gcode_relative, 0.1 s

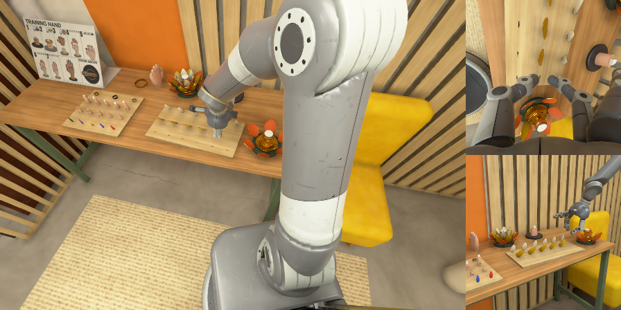R 593 93 131, 40 -5 -91, 86 -33 40, 16, tips 0 -20 176, 30 124 157, 0 18 178, -30 124 157. Base. Head -10 56. Camera 10 144 771, 55 -10 -83, -17 -98 0

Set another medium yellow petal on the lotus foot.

G91 G1 X-1.7 Y9.7 Z-2.1 A-1.6 B-1.7 C-2.0 S15.4
